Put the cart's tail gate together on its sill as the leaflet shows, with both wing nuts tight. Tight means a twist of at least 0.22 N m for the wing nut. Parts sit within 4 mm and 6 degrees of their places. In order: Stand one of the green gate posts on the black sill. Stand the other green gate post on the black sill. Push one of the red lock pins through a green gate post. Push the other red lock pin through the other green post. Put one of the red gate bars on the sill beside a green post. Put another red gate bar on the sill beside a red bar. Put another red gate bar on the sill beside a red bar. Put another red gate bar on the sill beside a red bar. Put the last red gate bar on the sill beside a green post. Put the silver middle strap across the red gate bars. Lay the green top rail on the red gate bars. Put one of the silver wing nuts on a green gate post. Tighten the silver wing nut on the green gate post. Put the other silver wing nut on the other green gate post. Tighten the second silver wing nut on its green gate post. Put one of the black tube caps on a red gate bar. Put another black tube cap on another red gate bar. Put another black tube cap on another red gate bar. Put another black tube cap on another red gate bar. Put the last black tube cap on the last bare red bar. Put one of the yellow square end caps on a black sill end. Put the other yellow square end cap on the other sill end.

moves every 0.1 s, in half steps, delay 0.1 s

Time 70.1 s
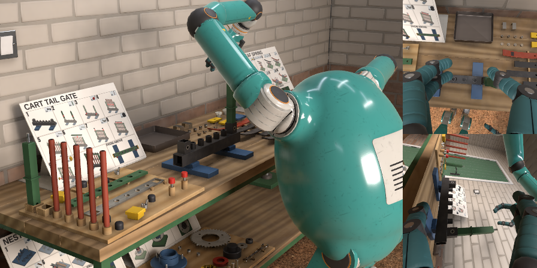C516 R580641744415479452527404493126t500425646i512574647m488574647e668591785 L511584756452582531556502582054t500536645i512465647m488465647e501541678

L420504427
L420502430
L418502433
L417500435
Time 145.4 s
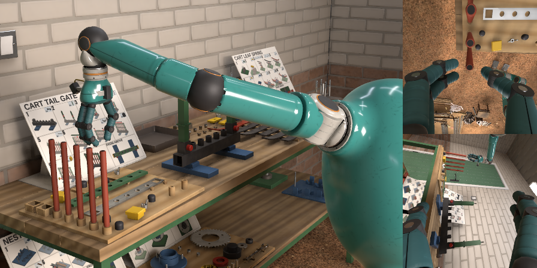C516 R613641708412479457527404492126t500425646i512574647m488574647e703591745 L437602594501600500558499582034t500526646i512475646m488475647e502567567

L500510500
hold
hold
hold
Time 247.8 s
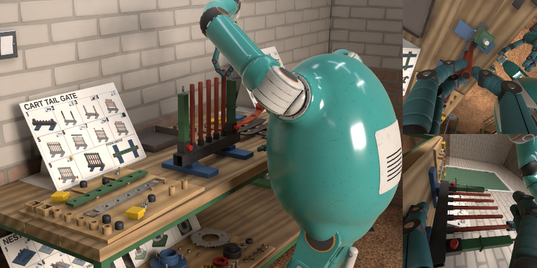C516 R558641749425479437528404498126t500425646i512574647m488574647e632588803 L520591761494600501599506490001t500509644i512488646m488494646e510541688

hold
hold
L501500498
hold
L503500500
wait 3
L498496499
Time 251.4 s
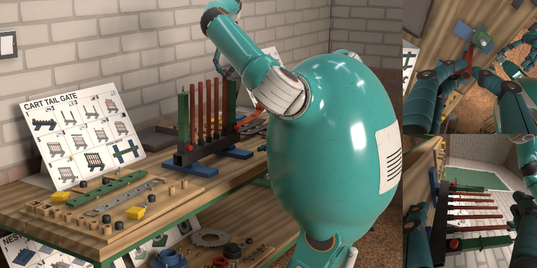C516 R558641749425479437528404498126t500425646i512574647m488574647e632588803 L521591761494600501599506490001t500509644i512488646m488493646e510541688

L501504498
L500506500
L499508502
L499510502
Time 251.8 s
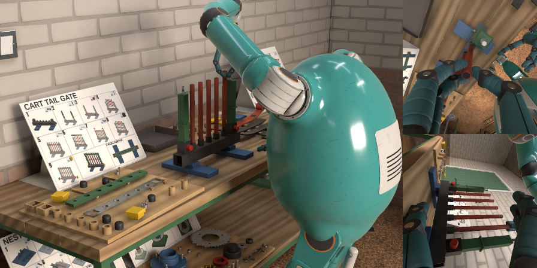C516 R558641749425479437528404498126t500425646i512574647m488574647e632588803 L521592761494600501599506490001t500509644i512488646m488493646e510542688

L500512500
L500510500
L500508500
L500508500
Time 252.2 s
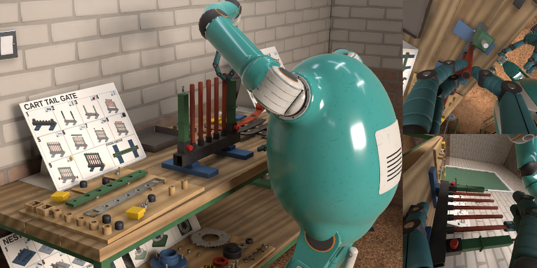C516 R558641749425479437528404498126t500425646i512574647m488574647e632588803 L521595761494600501599506490001t500509644i512488646m488493646e509543688

L500508500
L500506500
L501504498
hold
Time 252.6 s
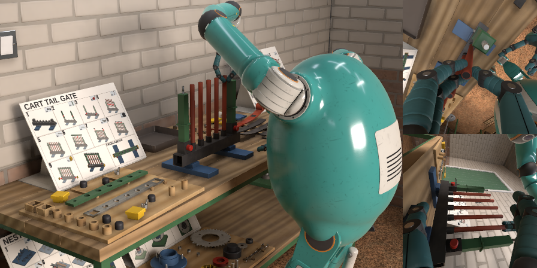C516 R558641749425479437528404498126t500425646i512574647m488574647e632588803 L521597761494600501599506490001t500509644i512488646m488494646e509543688

hold
hold
L500502500t500483491i500521489m500506497
L500504500
hold
L500506500
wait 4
L500500500
hold
hold
hold
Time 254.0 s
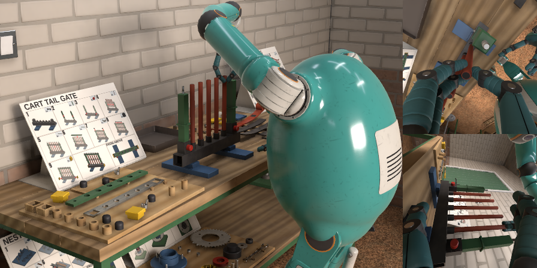C516 R558641749425479437528404498126t500425646i512574647m488574647e632588803 L521597761494600501599506490001t500509644i512488646m488493645e508543688

L500500500
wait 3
Lt500488495i500515493m500504499
Lt500497499i500505499m500501500
Lt500501500i500499500m500499500
Lt500502500i500498500m500498500
Lt500503500i500497500m500496500
Lt500504500i500497499m500494500
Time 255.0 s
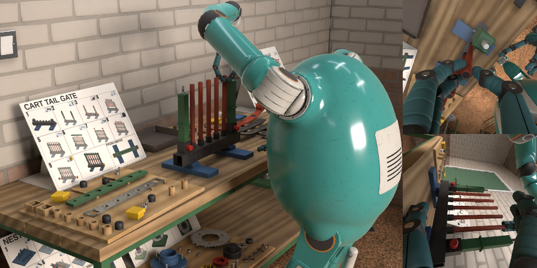C516 R558641749425479437528404498126t500425646i512574647m488574647e632588803 L521597761494600501599506490005t500511645i512486647m488493646e508543688

Lt500510500i500492499m500486500
Li500492500m500488501
Li500496501m500492501
hold
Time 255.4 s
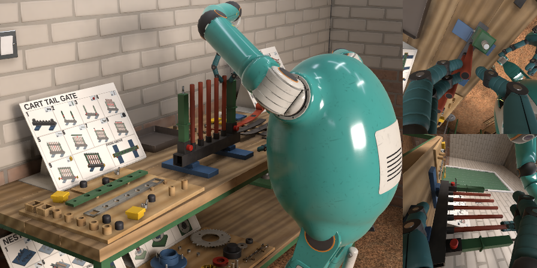C516 R558641749425479437528404498126t500425646i512574647m488574647e632588803 L521597761494600501599506490022t500519645i512479646m488482646e508543688

hold
Lt500500501i500501500
hold
hold
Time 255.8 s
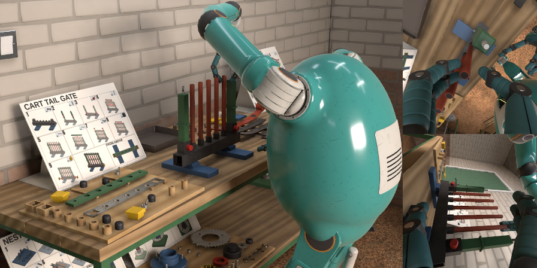C516 R558641749425479437528404498126t500425646i512574647m488574647e632588803 L521597761494600501599506490026t500522645i512478647m488479646e508543688

hold
hold
hold
L500496500
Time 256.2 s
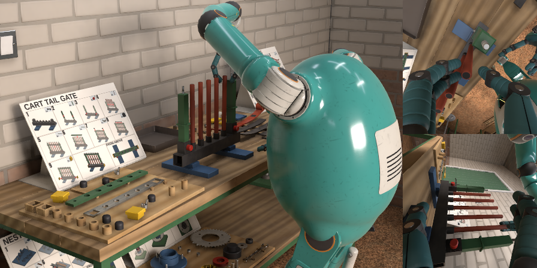C516 R558641749425479437528404498126t500425646i512574647m488574647e632588803 L521597761494600501599506490026t500522646i512478647m488479646e508543688

L500484500
L502472501t500502500i500499500m500498500
L500464500
L500462497500502500500t500504500i500497500m500496500
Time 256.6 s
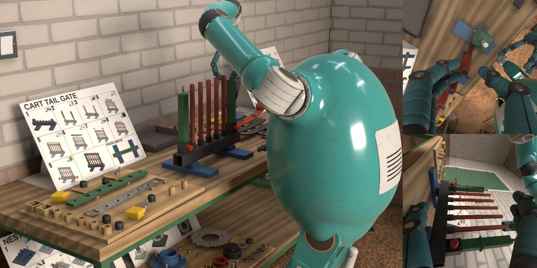C516 R558641749425479437528404498126t500425646i512574647m488574647e632588803 L521594761494600501599506490026t500522646i512478647m488479646e509542688

L494466492500508500500t500505500i500495500m500495500
L489470488498512499500t500503500i500497500m500497500
L484476482498518499500t500507500i500493500m500493500
L481482479498526499500t500503500i500497500m500497500
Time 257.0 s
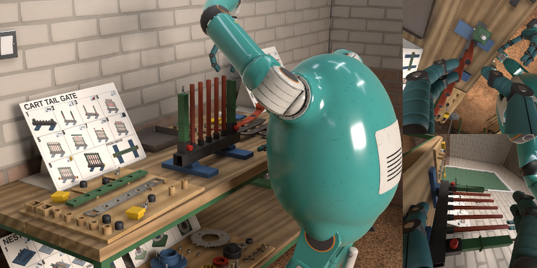C516 R558641749425479437528404498126t500425646i512574647m488574647e632588803 L520586760494600501599506485035t500527646i512475647m488474647e510540687

L477488474498530496500t500508500i500491500m500492500
L477492471498530496500t500503500i500497500m500497500
L477494471498532496500t500508500i500492500m500492500
L477496474498532496500
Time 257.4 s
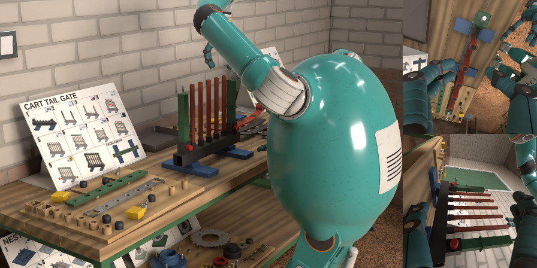C516 R558641749425479437528404498126t500425646i512574647m488574647e632588803 L516583754496600501593504465048t500533646i512468647m488468647e504539681

L481496479497526497500
L484496482497522497500
L487498487498516499500
L489500491498510499500m500499500
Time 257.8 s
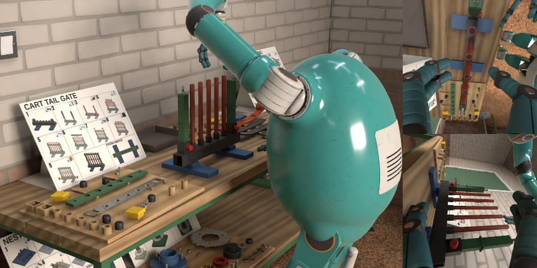C516 R558641749425479437528404498126t500425646i512574647m488574647e632588803 L511582749499600500584501446058t500539646i512463647m488463647e499539677

hold
hold
hold
Lt500502500i500497500m500498500
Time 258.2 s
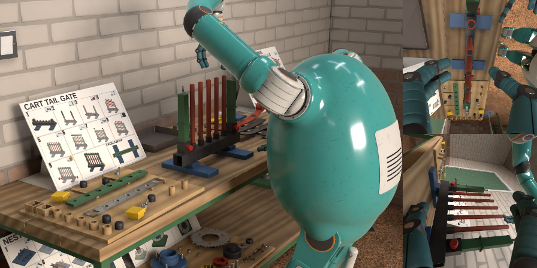C516 R558641749425479437528404498126t500425646i512574647m488574647e632588803 L510582748499600499582500442059t500539646i512463647m488462647e498540677

Lt500511502i500489502m500489502
Lt500522503i500479502m500477503
Lt500531500i500469500m500473501
Li500477499m500474498
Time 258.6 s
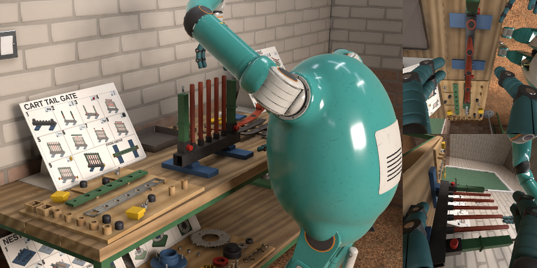C516 R558641749425479437528404498126t500425646i512574647m488574647e632588803 L510582748499600499582500442089t500554649i512448649m488447649e498540677

Lt500513498i500483497
Lt500507498
hold
hold
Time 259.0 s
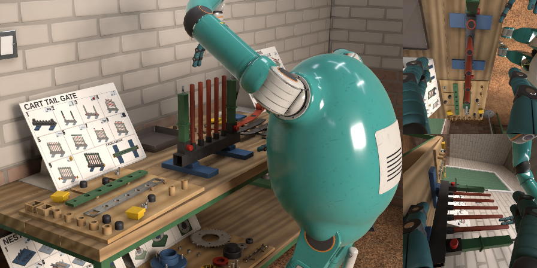C516 R558641749425479437528404498126t500425646i512574647m488574647e632588803 L510582748499600499582500442126t500573646i512427647m488427647e498540677

L492498491t500498500i500502500m500501500
L482498478t500491503i500507502m500506502
L469502459t500495500i500505500m500504500
L457504445501498498500i500504499m500503499e458494440
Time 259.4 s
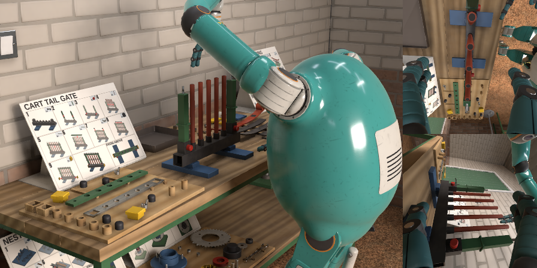C516 R558641749425479437528404498126t500425646i512574647m488574647e632588803 L508582745499600499582500442123t500570647i512430647m488429648e496540674

L447504431t500500498i500502499m500502499
L444500423500498500500t500499499i500503499m500503499
L443500418500498500500t500497500i500504500m500504500
L444500416500498500500t500496500i500505500m500504500
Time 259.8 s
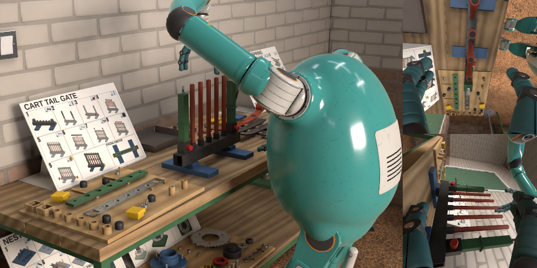C516 R558641749425479437528404498126t500425646i512574647m488574647e632588803 L496582730499600500583501444116t500568646i512435647m488434647e487539659

L443502418500498500500i500504500m500504500
L442504419498498499500t500493500i500505500m500504500e476506419
L439508422498498499500t500498500i500505500m500504500
L440512425500498500500t500494500i500505500m500507500
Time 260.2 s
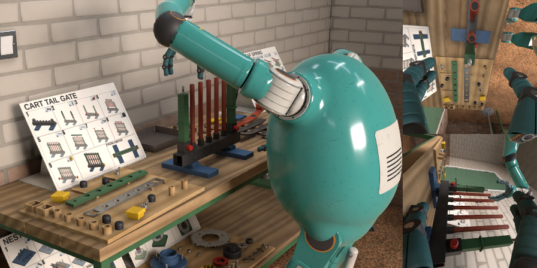C516 R558641749425479437528404498126t500425646i512574647m488574647e632588803 L484583712500600501583500445105t500562646i512440647m488439647e479541640

L441520426500498500500t500493499i500505500m500504499
L444530429t500491499i500505500m500507499
L451542434t500492500i500505500m500504500e495522434
L457554439500498500500t500493500i500505500m500506500
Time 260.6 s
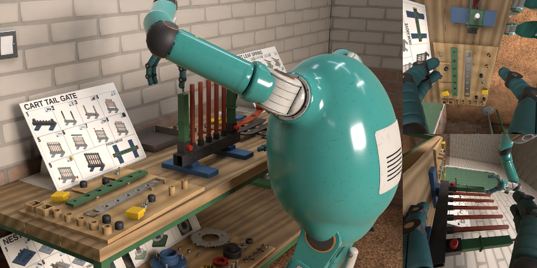C516 R558641749425479437528404498126t500425646i512574647m488574647e632588803 L471589695500600501584500446090t500554645i512446646m488446646e476546624

L461562440t500494500i500505500m500506500
L461570440t500494499i500509498m500509499
L457568442t500494497i500505500m500506500
L454570442t500494495i500506498m500507498
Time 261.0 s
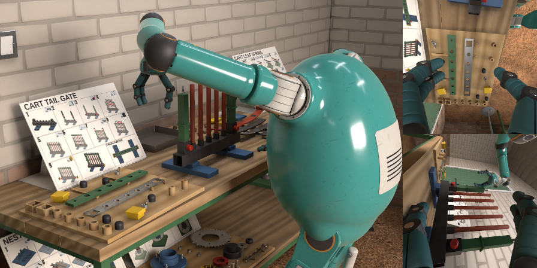C516 R558641749425479437528404499126t500425646i512574647m488574647e632588803 L462602682500600501584500446075t500546645i512454646m488453646e476552610

L457572442t500494493i500507494m500507494
L460572442t500494492
L464572443i500505493m500504493e510518459
L469574446t500497495i500504493m500504493
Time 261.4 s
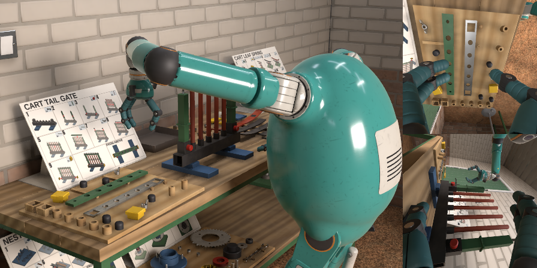C516 R558641749425479437528404498126t500425646i512574647m488574647e632588803 L453618669500600501584500446059t500538637i512462640m488462641e477559599

L471576453i500504493m500504493
L470576458i500504493m500504493
L472576464t500499499m500503496
L476572470499500502500t500498498
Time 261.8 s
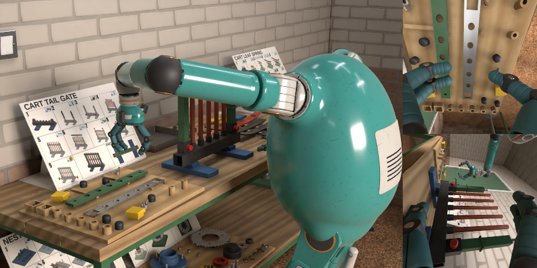C516 R558641749425479437528404498126t500425646i512574647m488574647e632588803 L447635659500600501584500446052t500536633i512467632m488467632e478563593

L481564476t500497499i500501500
L488556483t500496501i500505499m500505498
L495544491t500499498i500500501m500500499
L498534496i500499500
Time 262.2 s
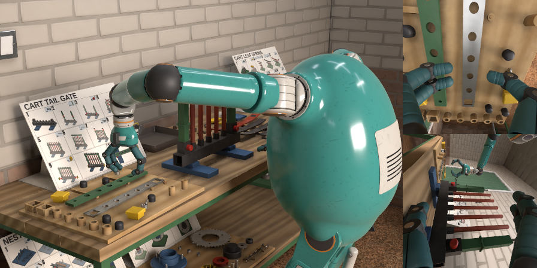C516 R558641749425479437528404498126t500425646i512574647m488574647e632588803 L443649655500600500584500446045t500532632i512470630m488470630e478568592

L500524500
L499514502e498498506
L500506500
hold
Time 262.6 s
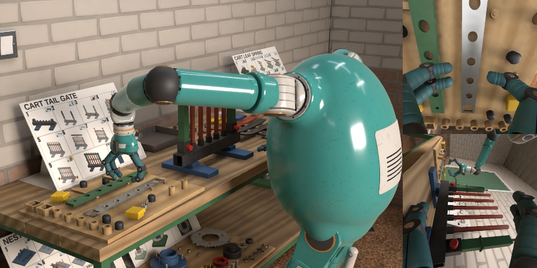C516 R558641749425479437528404498126t500425646i512574647m488574647e632588803 L443653654500600500584500446048t500533630i512468631m488468630e477569592

hold
hold
L500508500
L498516499t500500501
L500526497t500499500i500501500m500500501
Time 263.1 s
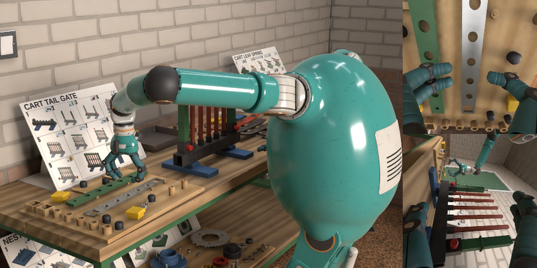C516 R558641749425479437528404498126t500425646i512574647m488574647e632588803 L443654654500600501584501446048t500533630i512468631m488468630e477569593

L500530497t500499500
L501532498t500500499
L501526498
L501520498
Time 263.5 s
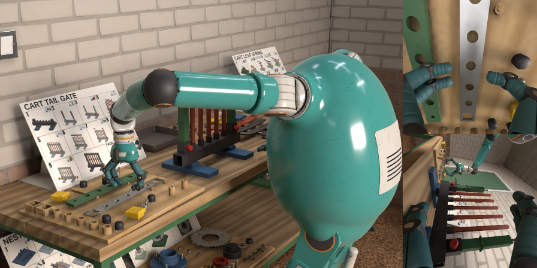C516 R558641749425479437528404498126t500425646i512574647m488574647e632588803 L443660654500600500584500446047t500532630i512469631m488468631e476572593

L503516500
L502510501
L500506500
L500504500
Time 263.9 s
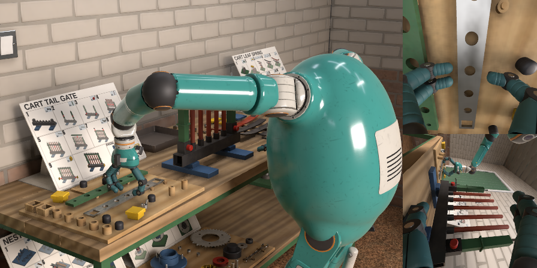C516 R558641749425479437528404498126t500425646i512574647m488574647e632588803 L443663654500600500584500446047t500533629i512469631m488468631e475573594

L500502500
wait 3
L500502500
hold
L500504500
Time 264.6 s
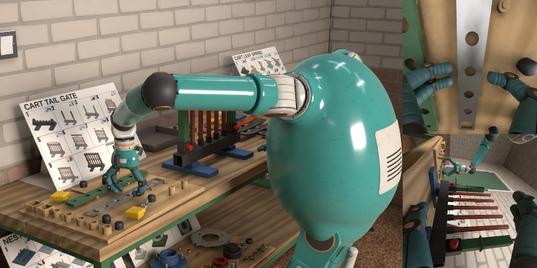C516 R558641749425479437528404498126t500425646i512574647m488574647e632588803 L443664654500600500584501446047t500533629i512469631m488468631e475573594

hold
L500502500
L500502500
L500504500
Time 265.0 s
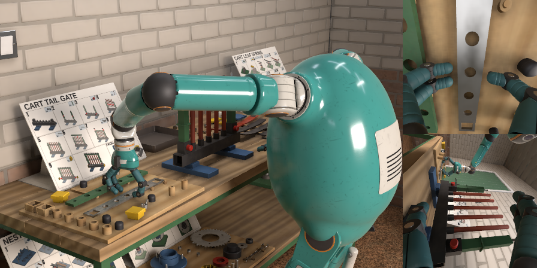C516 R558641749425479437528404498126t500425646i512574647m488574647e632588803 L443665654500600500584501446047t500533629i512469631m488468631e475574594

L500504500
hold
L500502500
hold
